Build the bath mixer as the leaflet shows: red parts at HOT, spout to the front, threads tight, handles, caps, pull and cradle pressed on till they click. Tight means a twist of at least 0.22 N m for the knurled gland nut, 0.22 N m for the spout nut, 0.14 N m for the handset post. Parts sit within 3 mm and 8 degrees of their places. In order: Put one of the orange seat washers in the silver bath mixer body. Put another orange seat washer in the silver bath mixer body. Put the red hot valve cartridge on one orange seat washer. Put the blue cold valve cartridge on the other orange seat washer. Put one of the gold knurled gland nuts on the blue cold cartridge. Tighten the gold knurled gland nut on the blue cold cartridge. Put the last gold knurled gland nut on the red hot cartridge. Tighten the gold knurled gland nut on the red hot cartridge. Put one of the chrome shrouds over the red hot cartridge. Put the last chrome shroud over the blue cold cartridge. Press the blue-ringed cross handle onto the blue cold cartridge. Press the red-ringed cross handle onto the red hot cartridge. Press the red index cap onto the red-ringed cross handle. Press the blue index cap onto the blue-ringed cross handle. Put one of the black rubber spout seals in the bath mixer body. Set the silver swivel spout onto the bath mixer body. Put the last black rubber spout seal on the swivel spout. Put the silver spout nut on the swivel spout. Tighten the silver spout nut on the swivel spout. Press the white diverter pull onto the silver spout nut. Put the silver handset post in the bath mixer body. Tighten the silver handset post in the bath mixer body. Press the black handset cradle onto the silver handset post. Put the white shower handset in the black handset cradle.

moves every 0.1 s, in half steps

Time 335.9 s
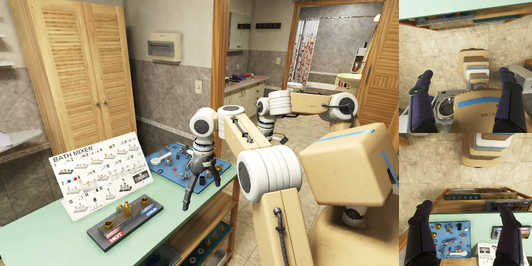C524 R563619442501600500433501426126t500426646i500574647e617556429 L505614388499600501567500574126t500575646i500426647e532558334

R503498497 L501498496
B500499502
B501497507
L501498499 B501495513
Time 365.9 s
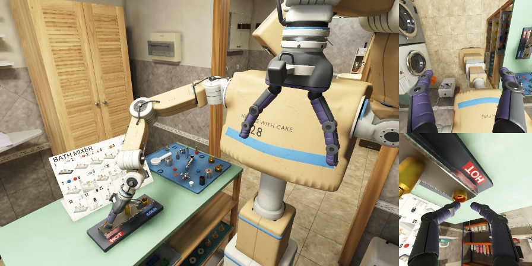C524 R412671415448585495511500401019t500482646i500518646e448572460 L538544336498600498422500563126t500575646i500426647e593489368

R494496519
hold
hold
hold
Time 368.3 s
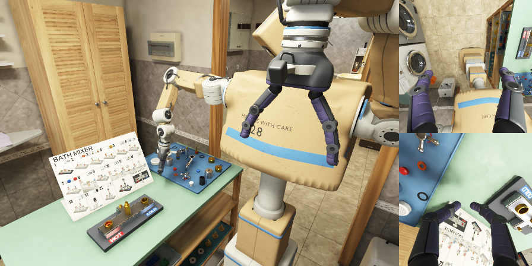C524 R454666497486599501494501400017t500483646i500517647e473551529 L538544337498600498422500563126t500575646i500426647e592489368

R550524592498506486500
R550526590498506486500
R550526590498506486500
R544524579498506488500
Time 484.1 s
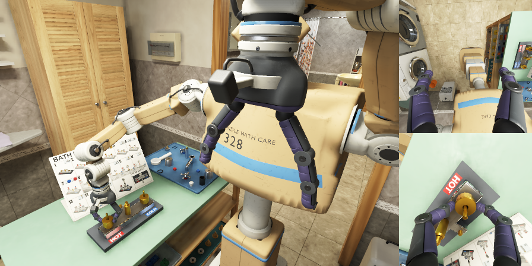C524 R411671418501600500400501498038t500472646i500527646e432582462 L518544314498600498422500562126t500575646i500426647e573489346

R502498502500428500500t500494500i500506500
R502496502500406500500t500494500i500506500
R502494500500396500500t500497500i500504500
R504496502500394500500e493484495
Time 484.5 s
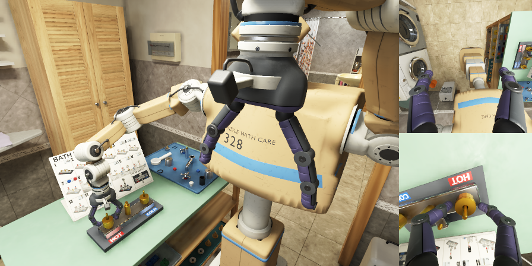C524 R411671418501600500421501439050t500466646i500533646e431580461 L518544314498600498422500562126t500575646i500426647e573489346

R504496502500394500500
R502496500500392500500
R502496500500394500500
R502496500500394500500
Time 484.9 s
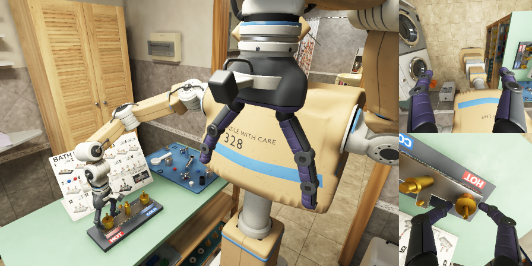C524 R411671417500600501488501401050t500466646i500533646e430578461 L518544314498600498422500562126t500575646i500426647e573489345

R506496501500394500500
R504496500500394500500
R504496502500392500500
R502496502500392500500
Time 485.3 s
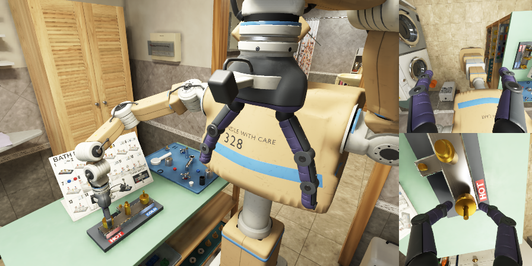C524 R411671417500600501562501421050t500466646i500533646e430576461 L518544314498600498422500562126t500575646i500426647e573489345

R502496502500392500500
R502496500500392500500
R502496500500392500500
R504498502500394500500
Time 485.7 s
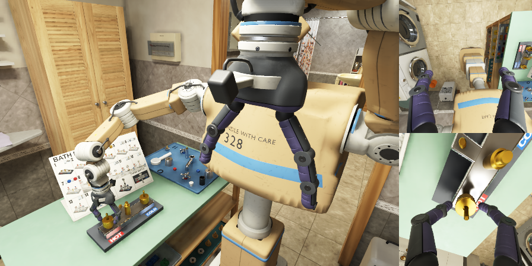C524 R411671417500600501599500490050t500466646i500533646e429574460 L518544314498600498422500562126t500575646i500426647e573489345

R504498502500394500500
R504496502498394502500
R502496500498392502500e493486491
R502496502500392500500
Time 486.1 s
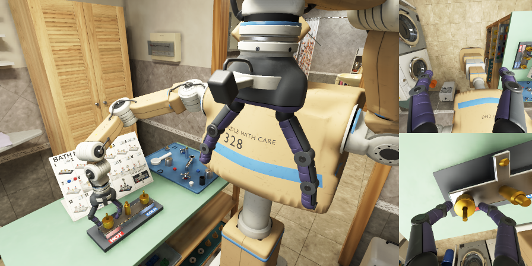C524 R412672417499600500578501563050t500466646i500533646e428572460 L518544314498600498422500562126t500575646i500426647e573489346

R502496500500392500500
R504496500500394500500
R504496502500392500500
R504496502500394500500
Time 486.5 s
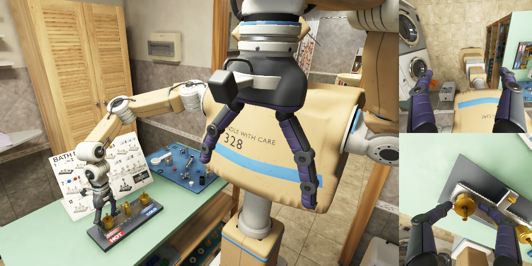C524 R412672418500600499509501600050t500466646i500533646e427570459 L518544314498600498422500562126t500575646i500426647e573489346

R502496500500394500500t500506499i500491499
R502496500500402500500t500502500i500498500
R504496500500438500500t500509499i500487498
Rt500499501i500502501
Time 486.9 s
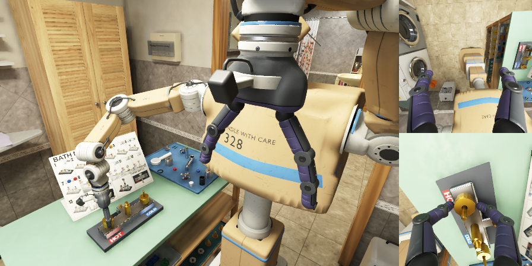C524 R411671418501600500446501584041t500471645i500528646e427569458 L518544314498600498422500562126t500575646i500426647e573489346

R504496502498496500500
Rt500496501i500505501
Rt500498500
Rt500505500i500495500
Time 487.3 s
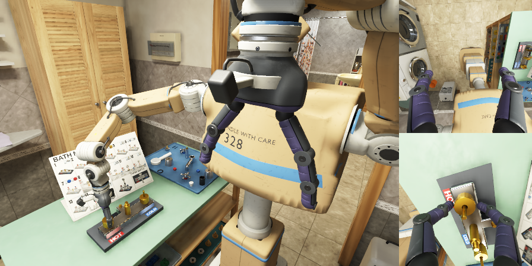C524 R412671418501600499445501583046t500468646i500531647e427569458 L518544314498600498422500562126t500575646i500426647e573489346

R502496500500506500500t500511500i500490500
R504496500500514500500t500506499i500491498
R504496502502530502500t500513496i500481494
R502498502502548502500t500521492i500470487
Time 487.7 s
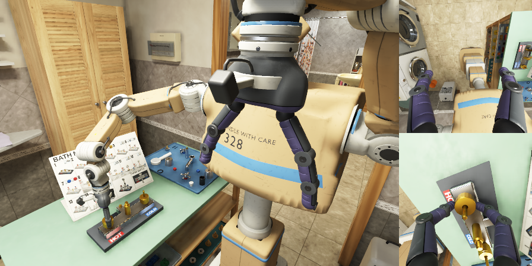C524 R412671418500600499454501589036t500473646i500525646e427569458 L518544313498600498422500562126t500575646i500426647e573489346

R502496500500574500500t500523491i500468486
R502496500500596500500t500525490i500466485
R502496502500606500500
R502496502500608502500
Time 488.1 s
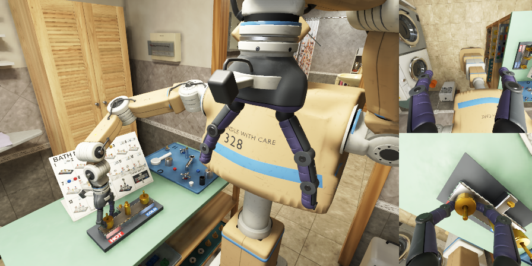C524 R412672417500600499517501598034t500474646i500525646e428571459 L518544314498600498422500562126t500575646i500426647e573489346

R502496502500604502500
R500496502500606500500
R500496502500608500500
R500496502500606500500e499504494
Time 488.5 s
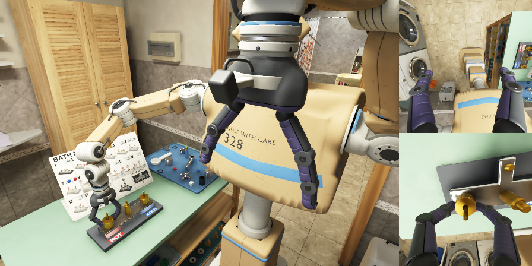C524 R412672417499600500581501558034t500474646i500525646e428573460 L519544314498600498422500562126t500575646i500426647e573489346

R502496502500608500500
R502496502500608500500
R502496504500604500500
R502496504502606500500
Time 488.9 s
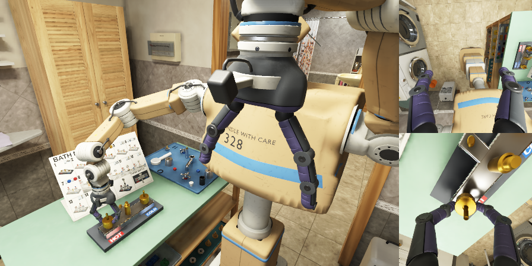C524 R411672417499600500599501483034t500474645i500525646e429574460 L518544314498600498422500562126t500575646i500426647e573489346

R504496503502606500500
R504496503500606500500
R504496503500608500500
R504496502500606500500
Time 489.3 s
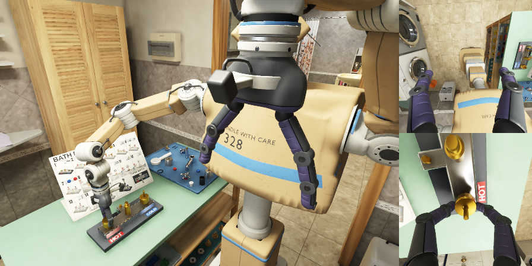C524 R411672417500600500557500418034t500475645i500525646e430576461 L518544314498600498422500562126t500575646i500426647e573489346

R504496502502606500500
R504496502502608500500
R504496502500606500500
R506496501500606500500e502504500
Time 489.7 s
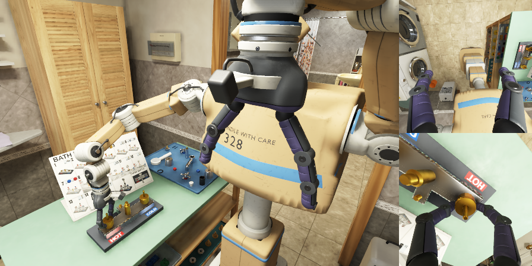C524 R411672417501600501482501402034t500475645i500525646e431579461 L518544314498600498422500562126t500575646i500426647e573489346

R506496501500606500500
R504496502500606500500
R504496502500604500500
R504496502500604500500
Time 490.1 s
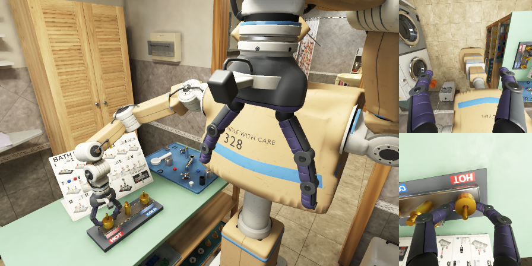C524 R411672418501600500418501443034t500475645i500525646e431580462 L518544314498600498422500562126t500575646i500426647e573489346

R504496502500606500500
R504496502500600500500
R504494502500562500500
R504494500500522500500
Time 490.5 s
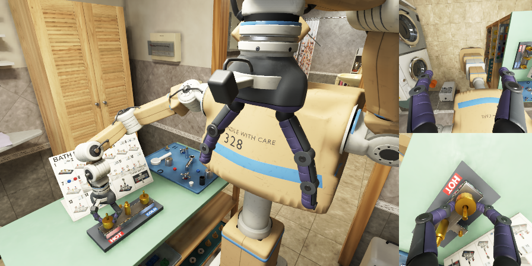C524 R411672418501600499400501505034t500474645i500525646e432582462 L518544314498600498422500562126t500575646i500426647e573489346

hold
hold
hold
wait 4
R504494500500496500500t500512496i500481494
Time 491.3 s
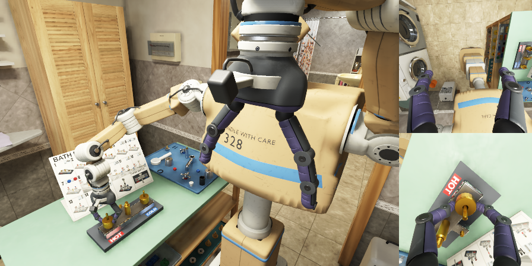C524 R411672418501600499400501506034t500474645i500525646e432582462 L518544314498600498422500562126t500575646i500426647e573489346

R504494500500490500500t500501500i500499500
R504494500500476500500t500498500i500502500
R504496500500458500500t500496500i500504500
R502496502500430500500t500493500i500506500
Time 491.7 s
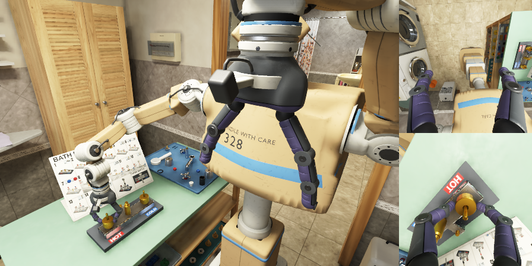C524 R411672418501600500401501488040t500472646i500528647e432582462 L518544314498600498422500562126t500575646i500426647e573489346

R502496502500406500500i500506500
R502496500500394500500
R502496502500392500500i500502500
R502496502500392500500e493486495
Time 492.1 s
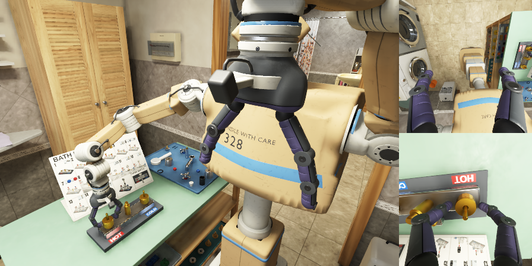C524 R411672417501600500434501425051t500466646i500534647e431580461 L518544314498600498422500562126t500575646i500426647e573489346

R504496502500392500500
R504496500500394500500
R504498500500392500500
R502498502500392500500
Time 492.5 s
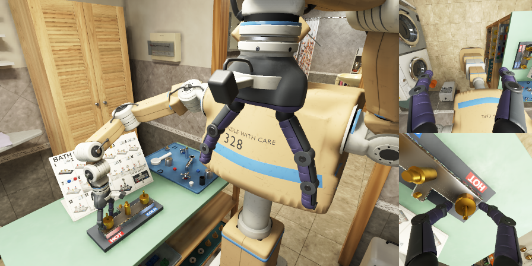C524 R411672417501600501509501400051t500466646i500534647e430578461 L518544314498600498422500562126t500575646i500426647e573489346

R502494502500394500500
R504494500500392500500
R504496500500392500500
R504496502500394500500
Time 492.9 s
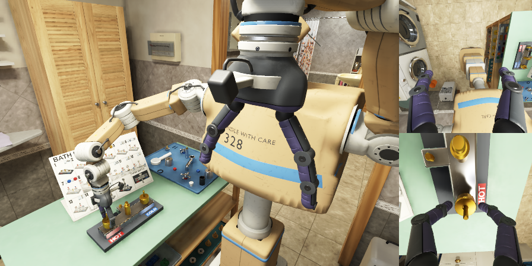C524 R411672417500600501577501436051t500466646i500534647e429576460 L518544314498600498422500562126t500575646i500426647e573489346

R502496502498394502500
R502496502498394502500e496488497
R504496502500394500500
R504496500500392500500
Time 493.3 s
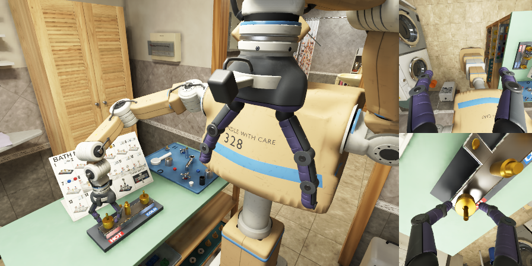C524 R412671417499600500599501510051t500466646i500534647e429573460 L518544314498600498422500562126t500575646i500426647e573489346

R504496500500392500500
R504496500500390500500
R504496500500392500500
R502496502500394500500
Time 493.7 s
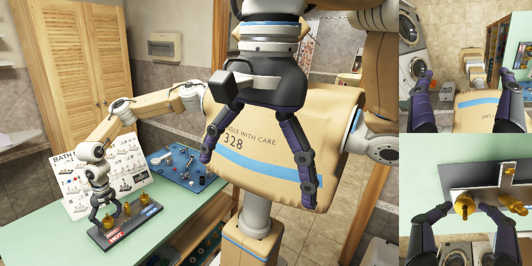C524 R412671417500600500563500578051t500466646i500534647e428572459 L518544314498600498422500562126t500575646i500426647e573489346

R502496502500390500500
R502496500498392502500
R504496498498394500500
R504496500500394500500t500506499i500490498e494488487
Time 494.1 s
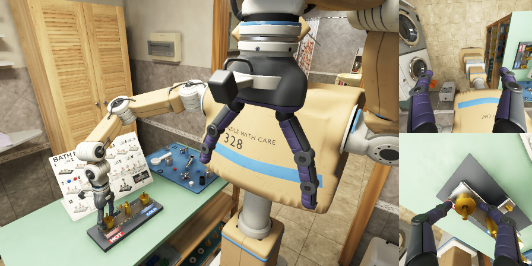C524 R412671418500600499488501599051t500466646i500534647e427570459 L518544314498600498422500562126t500575646i500426647e573489346

R502498500500400500500t500502500i500497500
R502496500500436500500t500509499i500487498
Rt500499501i500502501
Ri500503501
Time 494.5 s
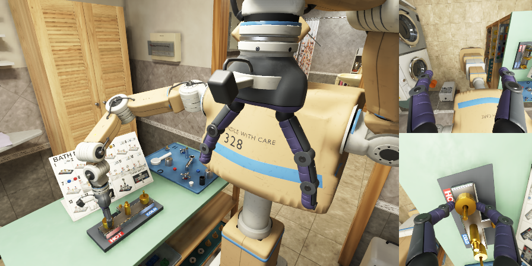C524 R412672418501600499443501582039t500472645i500527646e427569457 L518544314498600498422500562126t500575646i500426647e573489346

Rt500496501i500505501
Ri500503500
Ri500501500
R502498502
hold
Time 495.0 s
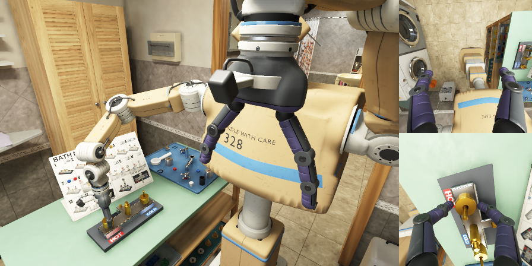C524 R412672418501600499444501583047t500468646i500531647e427569457 L518544314498600498422500562126t500575646i500426647e573489346

R502498502
hold
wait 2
R504496500500504502500t500511500i500489500
R504496502500514502500t500507498i500491498
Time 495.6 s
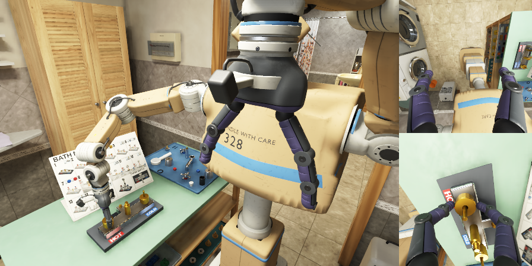C524 R412672418500600499446501584038t500473647i500527647e427569458 L518544314498600498422500562126t500575646i500426647e573489346

R504496502500530500500t500504500i500496500
R502498502500546500500t500508498i500491498
R502498500500572500500t500518495i500478493
R502496502500592500500t500526490i500466485
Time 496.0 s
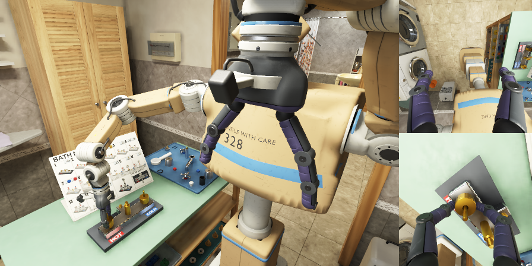C524 R412672417500600499486501599035t500474646i500525646e427570458 L518544314498600498422500562126t500575646i500426647e573489346

R502496502500602500500t500526490i500466485
R502496502500602502500t500526489i500465484
R502496502500602502500
R502496502500606500500
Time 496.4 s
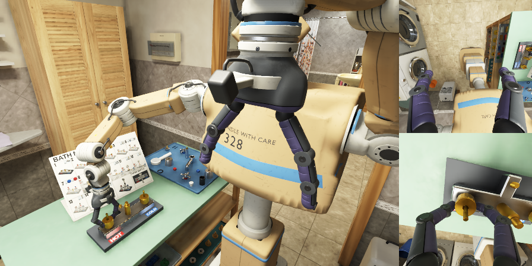C524 R412672417499600499557501582034t500475646i500525646e428572459 L518544314498600498422500562126t500575646i500426647e573489346

R502496502500606500500
R502496502500604500500
R502496502500604500500
R502496502500604500500
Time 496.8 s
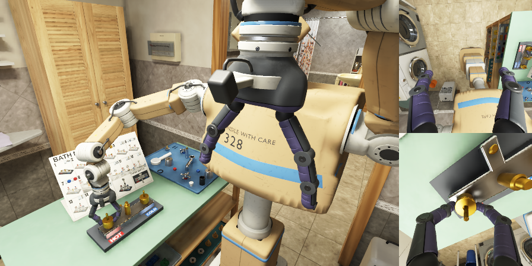C524 R411672417499600500598501519034t500475646i500525646e429574460 L518544314498600498422500562126t500575646i500426647e573489346

R502496502500606500500e499504494
R502496502502600500500
R504496502502580500500
R504496502500562502500
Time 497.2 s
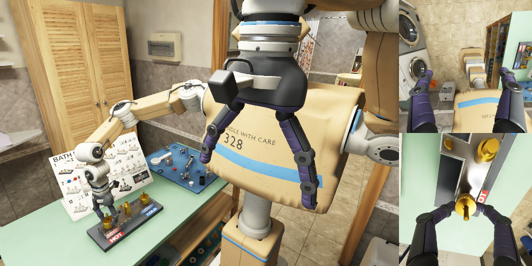C524 R411672417500600501589501454034t500475646i500525646e429575460 L518544313498600498422500562126t500575646i500426647e573489346

R504496502500552502500
R502496504500550500500
R502496504500552500500
R504496502500552500500
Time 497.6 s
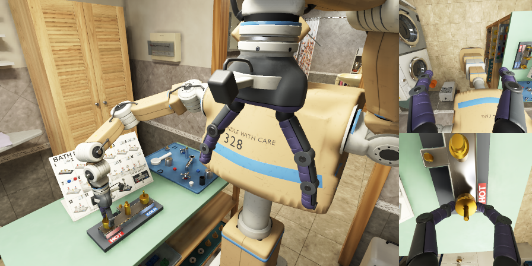C524 R411672417500600501566501425034t500475646i500526646e429576461 L518544313498600498422500562126t500575646i500426647e573489346

R504496502500550500500
R504496502500550500500
R504496502500550500500
R504496502500550500500
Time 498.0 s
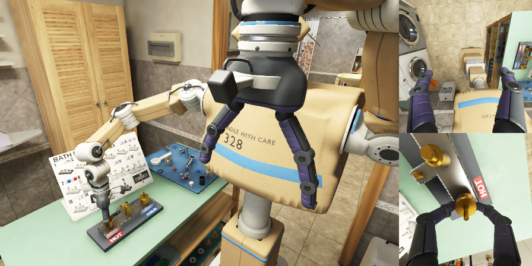C524 R411672417500600500534500406034t500475646i500526646e430577461 L518544314498600498422500562126t500575646i500426647e573489346

R504496502500552500500
R504496500502550500500
R504496500502550500500
R504496500500550502500
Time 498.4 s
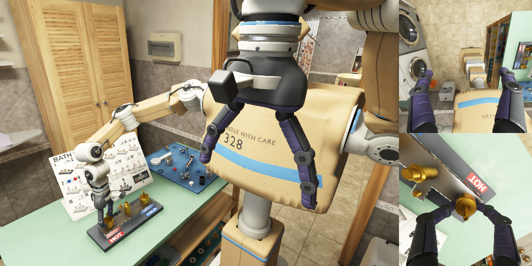C524 R411672417501600501496501400034t500475646i500525646e430578461 L518544314498600498422500562126t500575646i500426647e573489346

R504496502500552502500
R502496502500550500500
R502496502500550500500
R502496500500550500500
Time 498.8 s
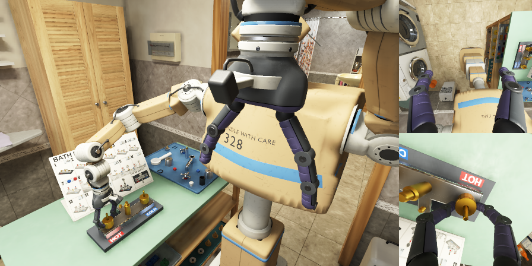C524 R411672417501600501460501408034t500475646i500526646e431579461 L518544313498600498422500562126t500575646i500426647e573489346

R502496500500550500500
R502496500500552500500
R502496500500552500500
R504496500500552500500
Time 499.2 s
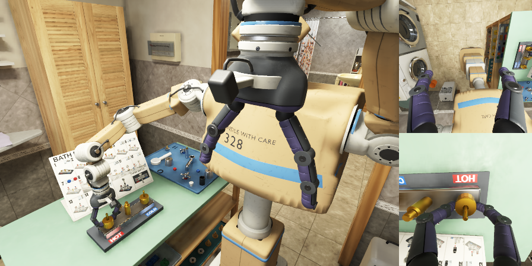C524 R411672418501600500429501430034t500475646i500525646e431580461 L518544314498600498422500562126t500575646i500426647e573489346

R504496502500550500500
R502496502500550500500
R502496502500550500500e499500494
R502496500500550502500
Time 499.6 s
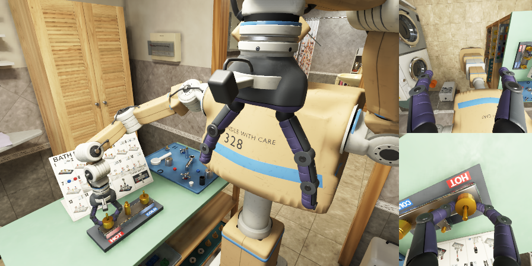C524 R411672418501600500408501461034t500475646i500525646e432581462 L518544314498600498422500562126t500575646i500426647e573489346

R502496502500550500500
R502496502500548500500
R502496502502538500500
R502496502500526500500
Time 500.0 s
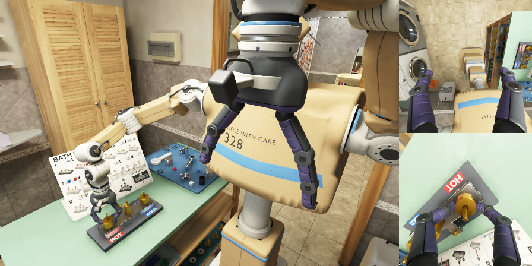C524 R411672418501600500401501489034t500475646i500525646e432582461 L518544314498600498422500562126t500575646i500426647e573489346

R504496500500500500500
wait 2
R502496502500500500500
hold
Rt500522492i500468487
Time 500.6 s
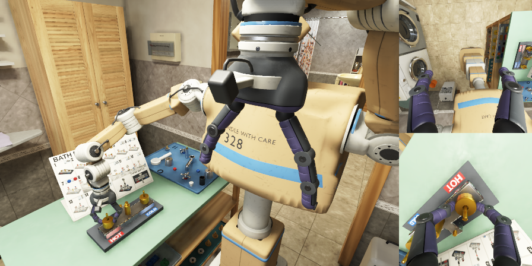C524 R411672418501600500401501487034t500475646i500525646e432582461 L518544314498600498422500562126t500575646i500426647e573489346

Rt500510497i500485496
Rt500499500i500501500
Rt500498500i500502500
R504496502t500496500i500504500
Rt500492500i500508500
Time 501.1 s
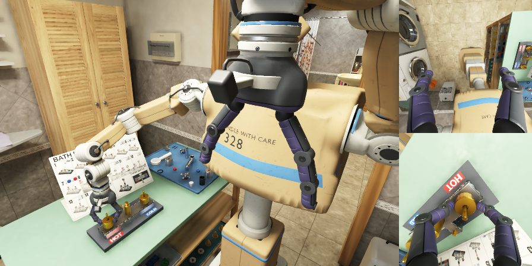C524 R411672418501600500401501487040t500471646i500528647e432582462 L518544314498600498422500562126t500575646i500426647e573489346

R504496500i500508500
Ri500505500
Rt500499500
hold
hold
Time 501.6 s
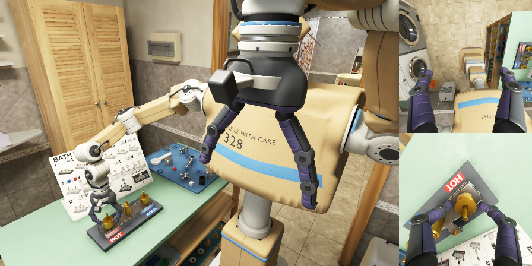C524 R411672418501600500401501487053t500465646i500535647e432582461 L518544314498600498422500562126t500575646i500426647e573489346

R504484502
R504466502t500498500i500502500
R513446510500496500500t500495500i500505500e488460518
R527430525500492500500t500498500i500502500e486438536
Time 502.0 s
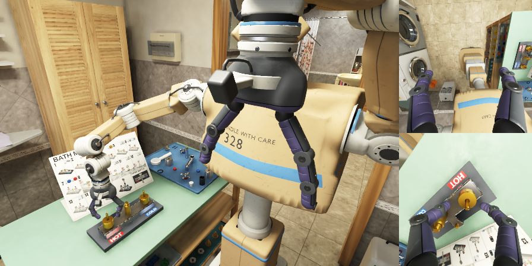C524 R413664419501600500401501485059t500462646i500537647e431578464 L518544313498600498422500562126t500575646i500426647e573489346

R548436545500484500500t500496500i500504500e496440553
R568454560500478500500i500503500
R579470571500474498500
R579478573502472498500
